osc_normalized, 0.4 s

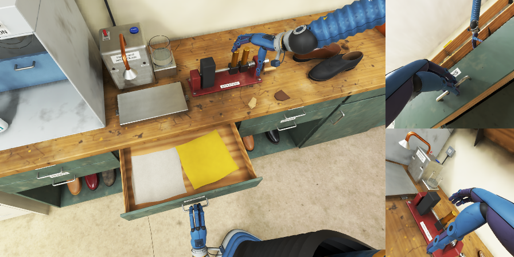R 559 -622 1092, 32 1 -95, 91 -28 30, 116, tips 15 -27 139, 23 111 142, 6 111 142, -11 112 137. L 480 -90 735, 61 -77 -16, -10 12 -99, 0, tips 14 -32 145, 24 -47 143, 6 -45 142, -11 -47 138. Camera 393 52 1717, 27 -42 -87, -86 -51 -2

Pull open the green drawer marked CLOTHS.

[-0.046, 0.217, -0.261, 0.026, 0.007, -0.158, -1.00, 0.000, 0.000, 0.000, 0.000, 0.000, 0.000, 0.000, 0.000, 0.000, 0.000, 0.000, 0.000, 0.000, 0.000, 0.000, 0.000, 0.000, 0.000, 1.00, 0.000, 0.000, 0.000, 0.000, 0.000, 0.000, 0.000, 0.000, 0.000, 0.000, 0.000, 0.000]
